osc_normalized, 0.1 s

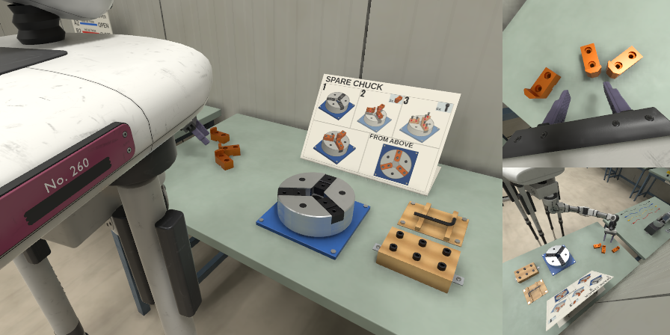R 823 178 921, 27 -50 -82, -88 -47 0, 62. Base. Camera -150 -406 1463, 79 33 -52, 36 -93 -4

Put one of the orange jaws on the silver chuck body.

[0.014, -0.071, 0.001, -0.001, 0.002, 0.019, -0.13, 0.000, 0.000, 0.000]
